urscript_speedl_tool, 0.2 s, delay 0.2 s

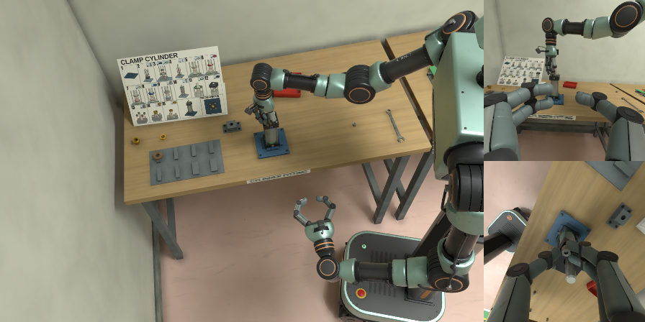R -25 1272 1004, 1 100 0, -68 0 73, 10, tips 0 -14 145, 12 11 146, -12 14 146. L 112 1237 651, -17 -11 98, 99 0 17, 29, tips 0 24 129, 12 -23 131, -12 -23 131. Base. Camera 2317, -7 84 54, 100 9 0

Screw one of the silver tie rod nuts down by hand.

speedl(in_tool([-0.004, -0.001, 0.004, 0.00, 0.00, -0.48]), a=5) # right
rq_move(228) # right
set_thumb([0.000, 0.000, 0.000]) # right
set_index([0.000, 0.000, 0.000]) # right
set_middle([0.000, 0.000, 0.000]) # right
speedl(in_tool([0.000, 0.000, 0.000, 0.00, 0.00, 0.00]), a=5) # left
rq_move(196) # left
set_thumb([0.000, 0.000, 0.000]) # left
set_index([0.000, 0.000, 0.000]) # left
set_middle([0.000, 0.000, 0.000]) # left
set_base([0.000, 0.000, 0.00])
